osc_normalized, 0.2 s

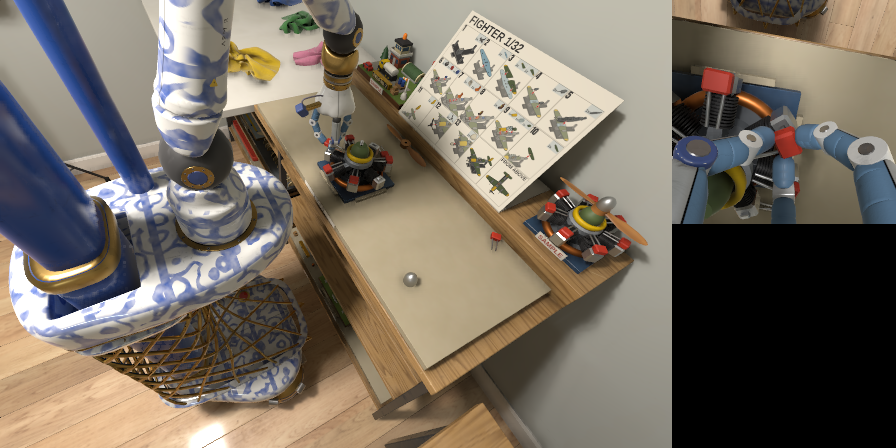R 373 100 944, 0 0 -100, 34 94 0, 18, tips 0 -17 146, 16 9 146, -14 8 146. Base. Camera 37 -445 1451, 35 49 -80, 88 -47 10

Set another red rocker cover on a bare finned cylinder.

[0.006, -0.006, -0.007, 0.000, 0.000, 0.143, 0.96, 0.000, 0.000, 0.000, 0.000, 0.000, 0.000, 0.000, 0.000, 0.000, 0.000, 0.000, 0.000]
